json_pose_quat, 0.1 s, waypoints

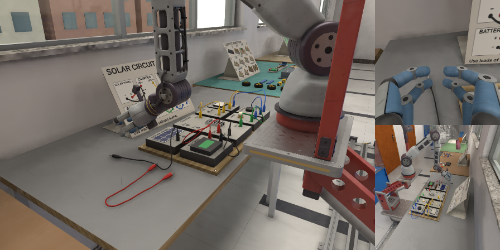R 762 173 107, 81 0 -59, -6 -100 -8, 22, tips 18 -20 130, 18 18 128, -18 18 146, -18 -18 146. Base. Camera 131 768 451, 50 -78 -37, -84 -54 -1
{"arm": {"position": [0.762, 0.173, 0.107], "rotation": [0.021, -0.890, 0.043, -0.453], "gripper": 0.022, "thumb": [0.018, -0.020, 0.130], "index": [0.018, 0.018, 0.128], "middle": [-0.018, 0.018, 0.146], "ring": [-0.018, -0.018, 0.146]}, "base": [0.000, 0.000, 0.000]}

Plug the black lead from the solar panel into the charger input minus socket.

{"arm": {"position": [0.775, 0.192, 0.091], "rotation": [0.030, -0.865, -0.018, -0.501], "index": [0.018, 0.017, 0.128], "middle": [-0.018, 0.019, 0.146], "ring": [-0.018, -0.019, 0.146]}, "base": [0.000, -0.001, 0.000]}
